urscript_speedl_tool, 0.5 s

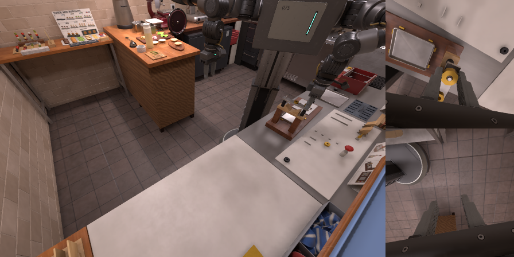R 90 398 799, 0 100 0, -72 0 -69, 42. L 590 494 661, 0 100 0, -62 0 -78, 27. Base. Camera 1580, 0 71 70, 100 0 0

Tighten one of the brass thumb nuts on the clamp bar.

speedl(in_tool([0.000, 0.000, 0.000, 0.00, 0.00, 0.00]), a=5) # right
rq_move(159) # right
speedl(in_tool([0.000, 0.001, 0.000, 0.00, 0.00, 2.03]), a=5) # left
rq_move(255) # left
set_base([0.000, 0.000, 0.000])
